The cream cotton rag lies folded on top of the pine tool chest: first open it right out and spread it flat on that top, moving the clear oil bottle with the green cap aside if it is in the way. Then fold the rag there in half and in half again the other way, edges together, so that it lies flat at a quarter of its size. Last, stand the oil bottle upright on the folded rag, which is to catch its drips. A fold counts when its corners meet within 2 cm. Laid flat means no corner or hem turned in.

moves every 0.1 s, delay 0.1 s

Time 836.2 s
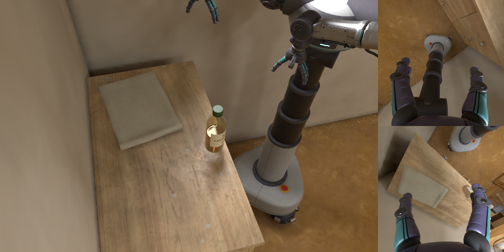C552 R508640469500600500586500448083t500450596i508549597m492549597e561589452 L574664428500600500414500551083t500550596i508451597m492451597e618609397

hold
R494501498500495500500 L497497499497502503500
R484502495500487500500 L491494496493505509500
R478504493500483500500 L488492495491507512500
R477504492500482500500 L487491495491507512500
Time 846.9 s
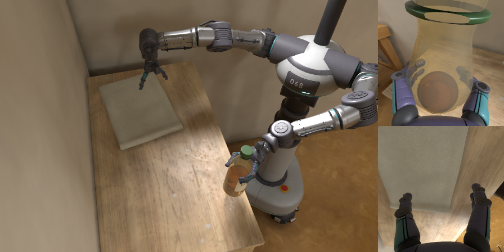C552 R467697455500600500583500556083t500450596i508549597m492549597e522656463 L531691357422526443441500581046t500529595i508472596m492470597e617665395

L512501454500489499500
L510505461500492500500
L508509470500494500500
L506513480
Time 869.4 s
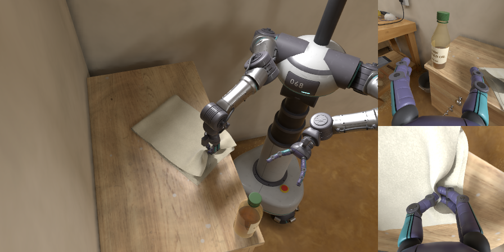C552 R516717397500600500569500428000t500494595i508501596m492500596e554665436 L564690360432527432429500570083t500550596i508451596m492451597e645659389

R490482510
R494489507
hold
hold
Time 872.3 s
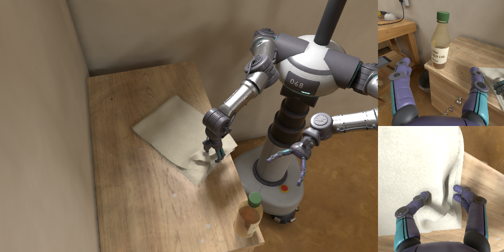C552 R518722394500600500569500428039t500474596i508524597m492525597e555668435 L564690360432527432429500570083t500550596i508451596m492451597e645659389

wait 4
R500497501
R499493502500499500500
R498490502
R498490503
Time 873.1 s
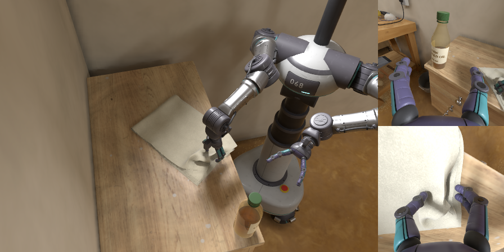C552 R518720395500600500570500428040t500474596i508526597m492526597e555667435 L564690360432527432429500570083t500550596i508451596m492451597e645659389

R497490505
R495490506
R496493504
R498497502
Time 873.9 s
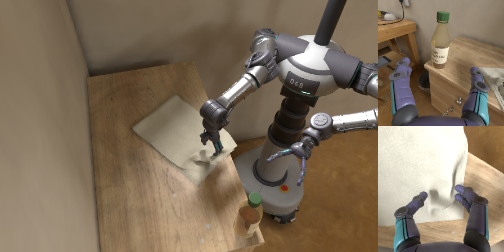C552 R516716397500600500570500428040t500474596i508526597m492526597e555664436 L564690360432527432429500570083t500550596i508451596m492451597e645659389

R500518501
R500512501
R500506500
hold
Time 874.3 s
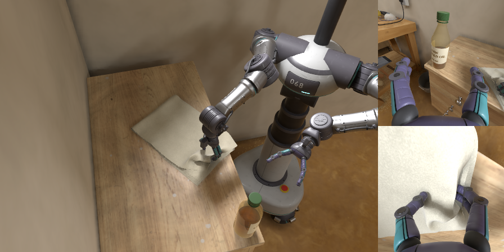C552 R516722397500600500569500428040t500474596i508526597m492525597e555667435 L564690360432527432429500570083t500550596i508451596m492451597e645659389

R500502500
hold
Rt500502500i500498500m500498500
Rt500505500i500495500m500495500
hold
Rt500505500i500495500m500495500
Rt500505500i500495500m500495500
Rt500505500i500495500m500495500
Rt500506500i500495500m500495500
Ri500495500m500495500
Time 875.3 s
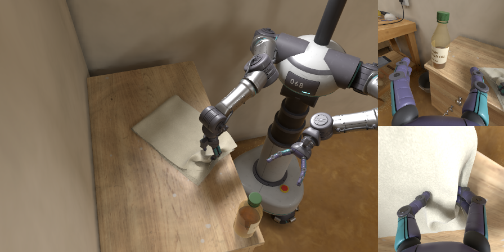C552 R516722397500600500569500428031t500478596i508521597m492520597e554667435 L564690360432527432429500570083t500550596i508451596m492451597e645659389

Rt500506499i500495500m500495500
Rt500507499i500495500m500495500
Ri500495500m500495500
Rt500506500i500495500m500495500
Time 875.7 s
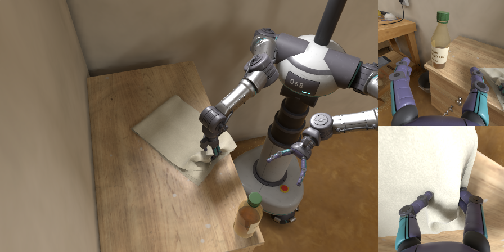C552 R516722397500600500569500428024t500482596i508517597m492517597e554667435 L564690360432527432429500570083t500550596i508451596m492451597e645659389

Rt500505500i500495500m500494500
Rt500506500i500495500
Rt500506500i500495500m500494500
Rt500507499i500495500m500493499
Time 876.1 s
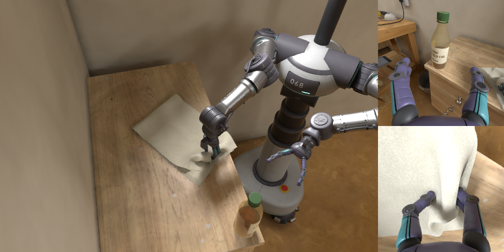C552 R516722397500600500569500428017t500486597i508512597m492516598e554667435 L564690360432527432429500570083t500550596i508451596m492451597e645659389

Rt500507499i500495500
Rt500507499i500495500m500493499
Rt500502500i500494500m500494500
Rt500501499i500494500m500495500
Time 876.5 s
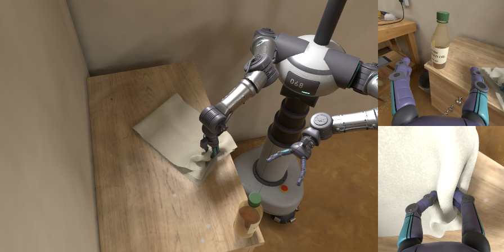C552 R516722397500600500569500428007t500490597i508507597m492510597e554667435 L564690360432527432429500570083t500550596i508451596m492451597e645659389

Ri500494500m500495500
Ri500494499m500494499
Ri500494500m500494500
Rt500501500m500494500
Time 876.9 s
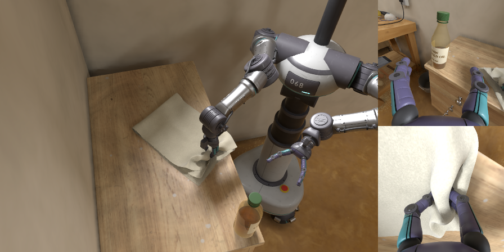C552 R516722397500600500569500428003t500489596i508501597m492505597e554667435 L564690360432527432429500570083t500550596i508451596m492451597e645659389

Rm500494500
Rt500507497i500494497m500495497
Rt500519490i500485491m500487492
Rt500528482i500478484m500481486
Rt500529479i500476482m500480485
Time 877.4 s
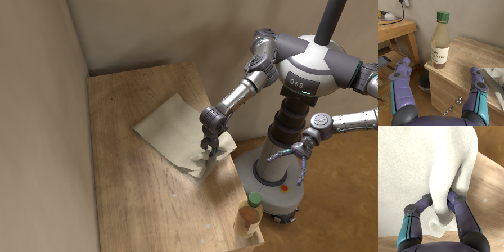C552 R516722397500600500569500428000t500489596i508499597m492499596e554667435 L564690360432527432429500570083t500550596i508451596m492451597e645659389

Rm500480485
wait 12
R499500501
R497492504
R494482507
R492477508
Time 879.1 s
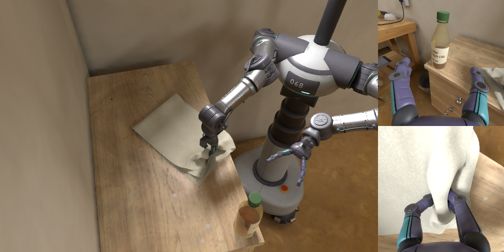C552 R515720398500600500569500428000t500490596i508498597m492499596e554666436 L564690360432527432429500570083t500550596i508451596m492451597e645660389

R492478508
R496487505
R499496502
R500499500
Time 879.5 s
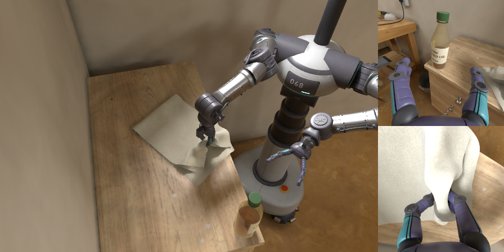C552 R513713401500600500569500428000t500491595i508498597m492499596e554662437 L564690360432527432429500570083t500550596i508451596m492451597e645659389

hold
hold
R490486510
R480473520
R477469524
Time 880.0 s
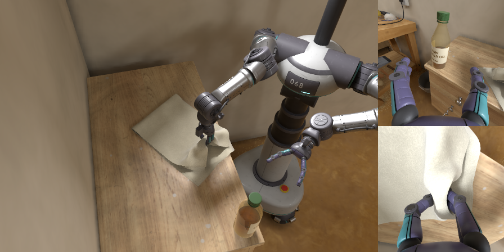C552 R511710402500600500569500428000t500491595i508498597m492499596e553661438 L564690360432527432429500570083t500550596i508451596m492451597e645659389

R478469524e486483514
R478469523e484485515
R477469523e483489515
R477469524500500502500e483490515
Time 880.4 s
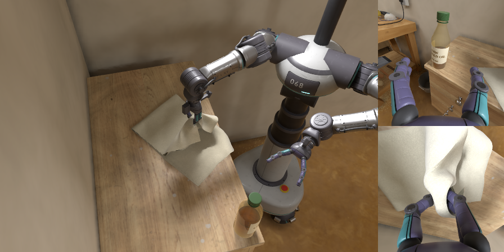C552 R499695414500600500569500428000t500491595i508498597m492499596e545653446 L564690360432527432429500570083t500550596i508451596m492451597e645659389

R477470524499500503500e484491516
R476472525498501504500e486491516
R476473525497501507500
R476474526497501509500
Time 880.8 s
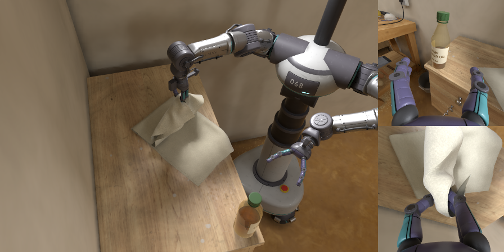C552 R490683423496600498569501427000t500491595i508498597m492499596e540649451 L564690360432527432429500570083t500550596i508451596m492451597e645659389

R475475527496501510500
R475475527495501511500
R475475527495502512500
R475476527495502512500
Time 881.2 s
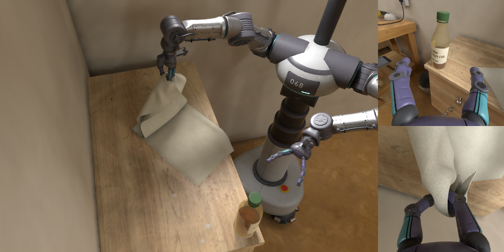C552 R479672435481598492567507426000t500491595i508498597m492499596e537644458 L564690360432527432429500570083t500550596i508451596m492451597e645659389

R475478527495502512500
R475484528496502511500
R475491529497502509500
R474500530499503508500
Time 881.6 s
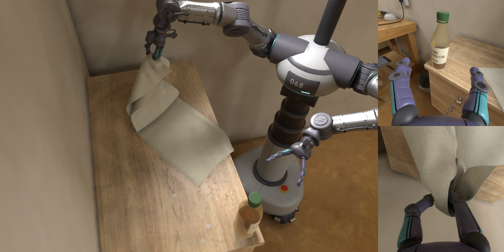C552 R467663447464592486563513423000t500491595i508498597m492499596e534641465 L564690360432527432429500570083t500550596i508451596m492451597e645659389

R474507531500504508500
R475512532501505507500
R475515533501505507500
R474516532501505507500
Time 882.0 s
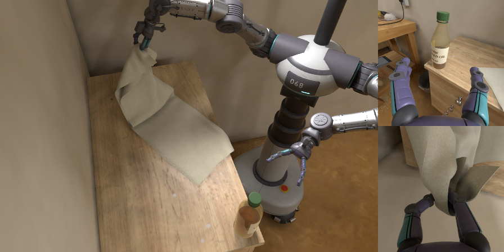C552 R456665461453587488557520420000t500491595i508498597m492499596e529642471 L564690360432527432429500570083t500550596i508451596m492451597e645659389

R474516532501505506500
R474516532501505506500
R475517532502505507500
R476519531501505507500
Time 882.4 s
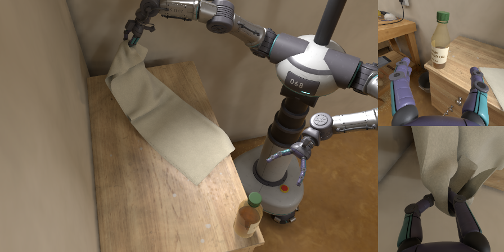C552 R444673476444582493548526416000t500491595i508498597m492499596e523647476 L564690360432527432429500570083t500550596i508451596m492451597e645659389

R477522529500505508500
R478525527500505509500
R480528526500506509500
R481530525500506509500
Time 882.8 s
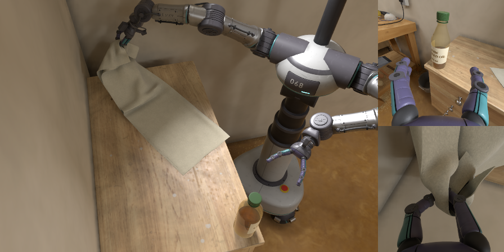C552 R433683489434575499538532413000t500491595i508498597m492499596e517654482 L564690360432527432429500570083t500550596i508451596m492451597e645659389

R481531523500505510500
R483530521499505511500
R485528519499504511500
R488526516500503511500
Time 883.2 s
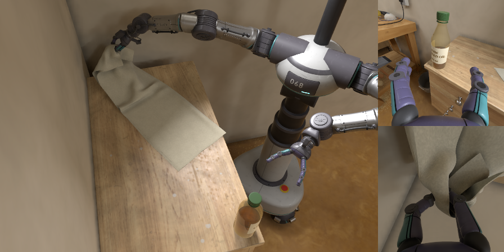C552 R425696499424564504525536410000t500491595i508498597m492499596e512662487 L564690360432527432429500570083t500550596i508451596m492451597e645659389

R489524514501503511500
R490524512501502511500
R492522510501502511500
R496512507501502507500
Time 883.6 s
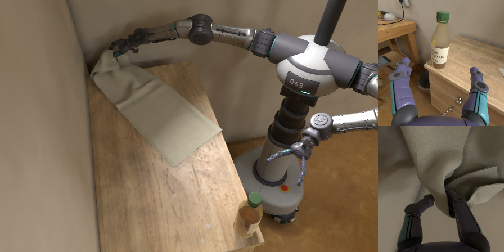C552 R419707506414551508515541410000t500491595i508498597m492499596e509671493 L564690360432527432429500570083t500550596i508451596m492451597e645659389

hold
hold
hold
hold
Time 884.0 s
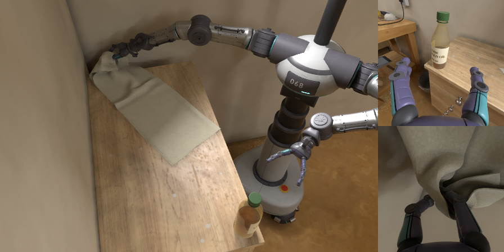C552 R418710508411545510511542410000t500491595i508498597m492499596e509673496 L564690360432527432429500570083t500550596i508451596m492451597e645659389

L487504518500506497500t500499500i500502500m500501500
L474508535500512493500t500495500i500505500m500505500
L469509541499513491500t500492500i500508500m500508500e473495506
L469509541499513491500t500490500i500510500m500510500
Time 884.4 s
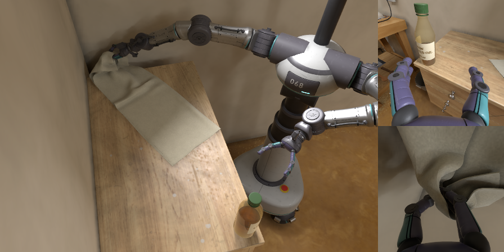C552 R418710508411545510511542410000t500491595i508498597m492499596e509673496 L556692370427532440438505578080t500547596i508455597m492454597e640658390

L469509541500514491500t500489500i500510500m500510500
L469508541500514492500t500491500i500511500m500510500
L469509541500513492500t500494500i500511500m500511500
L469509541500513491500t500495500i500511500m500511500
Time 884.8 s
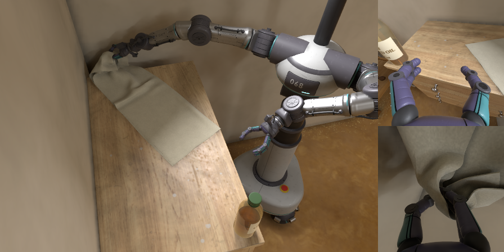C552 R418710508411545510511542410000t500491595i508498597m492499596e509673496 L542696389421542455456512589056t500534596i508467597m492467597e627656395

L469509541500514491500t500495500i500511500m500512500
L470508541500514492500t500494500i500512500m500512500
L470508541500514492500t500492500i500505500m500507500
L469509540500514492500t500492500i500505500m500505500e470503529
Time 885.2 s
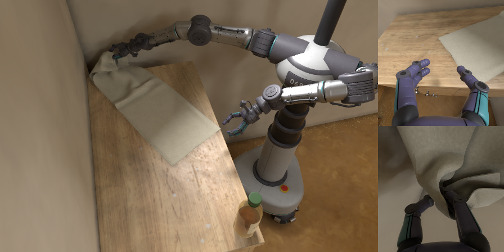C552 R418710508411545510511542410000t500491595i508498597m492499596e509673496 L528701407420553472478517596037t500528596i508480597m492480597e613654405

L469509539499513492500t500491500i500504500m500504500e471511525
L470510535499512492500t500495500e474522518
L474513525500509494500t500494500e478529512
L477515518500506497500t500496499i500503499m500503499e482543502
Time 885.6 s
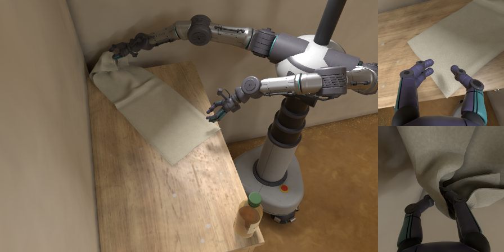C552 R418710508411545510511542410000t500491595i508498597m492499596e509673496 L515706424423562486498519598024t500520596i508484597m492484597e600659416

R500499500 L481514511500504499500t500499500i500501500m500500499e486562494
L490512499500501499500t500499500m500499500e494556494
L498507494t500499500i500499500m500499500e499531497
hold
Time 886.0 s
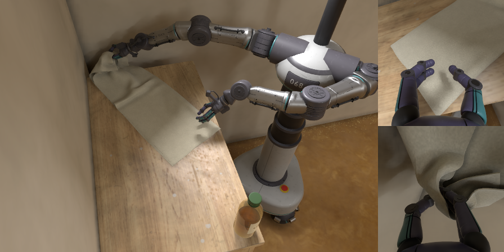C552 R418710508411545510511542410000t500491595i508498597m492499596e509673496 L508712427424564490503519598020t500517596i508485597m492485596e594681415

hold
L500500500
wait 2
L500500500
L500501500
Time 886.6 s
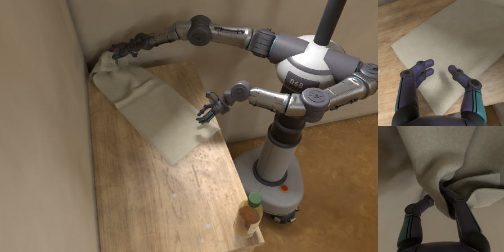C552 R418710508411545510511542410000t500491595i508498597m492499596e509673496 L508712426424564490503519598020t500516596i508485596m492485596e594684415

hold
hold
hold
L499507493500504506500
L498516488500508511500
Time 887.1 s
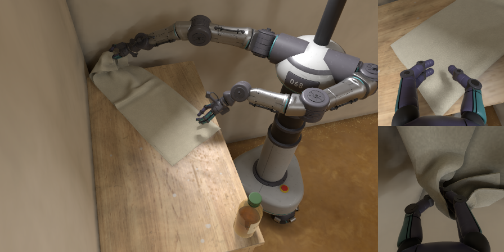C552 R418710508411545510511542410000t500491595i508498597m492499596e509673496 L508712426424564490503519598020t500516596i508485596m492485596e594684415

L498518487499508511500
L498516489499507509500
L499513494500504506500
L500509498
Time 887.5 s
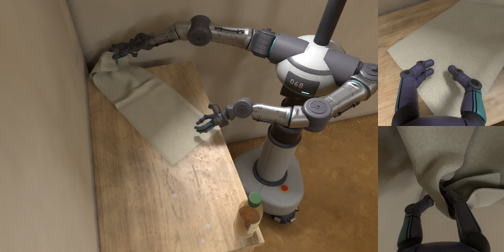C552 R418710508411545510511542410000t500491595i508498597m492499596e509673496 L507719421414552499511521597020t500516596i508485596m492485596e598691410

L500507500500501500500
L500507500
hold
L501501500
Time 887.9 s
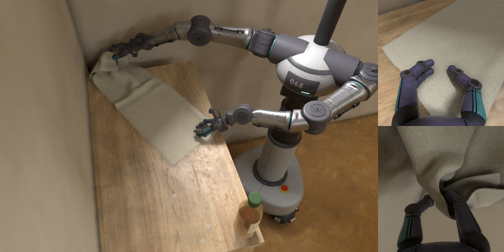C552 R418710508411545510511542410000t500491595i508498597m492499596e509673496 L507723421413550500513521597019t500516596i508485596m492485596e598693410

hold
hold
R501500500 L504501494500499500500m500500501
L509501488500498500500t500501501
R501500500499500500500 L511501485
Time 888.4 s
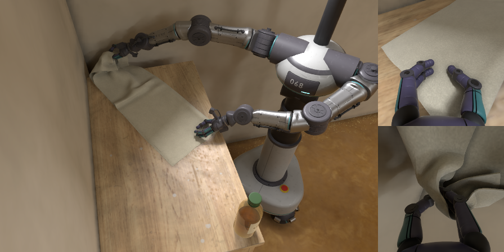C552 R418710508411545510511542410000t500491595i508498597m492499596e509673496 L507723420413550500512521597019t500515596i508485596m492485597e599694409

R502500500499500499500 L510501484499498499500
R509500501499500494500 L510501479499497499500
R517499503499501489500 L511502474
R520498504499501488500 L512502472500498500500
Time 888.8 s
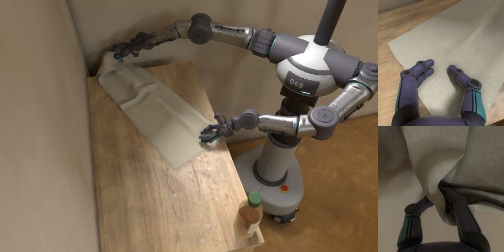C552 R420711508413549509513540410000t500491595i508498597m492499595e509671496 L512723413413550497509521597020t500517597i508485596m492485597e603693404

R520499505498502488500e506481494 L511502471m500500499e512501489
R520500505498502487500 L509502472499498499500t500498499
R520500505499502487500 L508502472499497499500
R520501505499502487500 L506502474t500496498m500499500
